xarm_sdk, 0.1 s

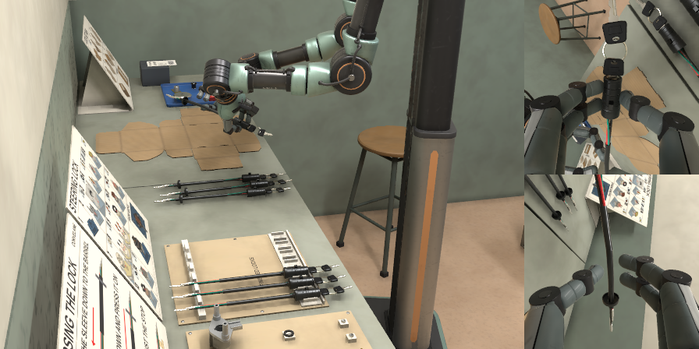R 515 -26 194, 49 85 -21, 0 24 97, 16, tips 0 -17 145, 12 16 147, -12 16 147. L 403 65 166, -17 -67 -73, 46 60 -66, 15, tips 0 16 145, 12 -16 146, -12 -16 147. Base. Camera 213 1824 804, 7 -91 -41, -100 -8 1
right.set_servo_cartesian([515.4, -26.0, 193.7, 101.9, 6.7, 151.7])
right.set_gripper_position(109)
right.move_thumb(0.0, -17.2, 145.3)
right.move_index(11.5, 15.9, 146.8)
right.move_middle(-11.5, 16.3, 146.5)
left.set_servo_cartesian([403.1, 65.0, 166.2, -137.9, 12.0, 153.1])
left.set_gripper_position(103)
left.move_thumb(0.0, 16.3, 144.6)
left.move_index(11.5, -15.9, 145.9)
left.move_middle(-11.5, -16.2, 146.5)
base.move(0.0, 0.0, 0.0)

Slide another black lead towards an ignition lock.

right.set_servo_cartesian([521.8, -14.6, 190.3, 102.1, 6.3, 151.3])
right.move_thumb(0.0, -17.0, 145.2)
right.move_index(11.5, 15.8, 146.9)
right.move_middle(-11.5, 16.3, 146.4)
left.set_servo_cartesian([403.3, 65.1, 166.2, -137.9, 12.0, 153.1])
left.set_gripper_position(2)
left.move_thumb(0.0, -4.8, 135.2)
left.move_index(11.5, 1.7, 138.9)
left.move_middle(-11.5, 2.3, 139.3)
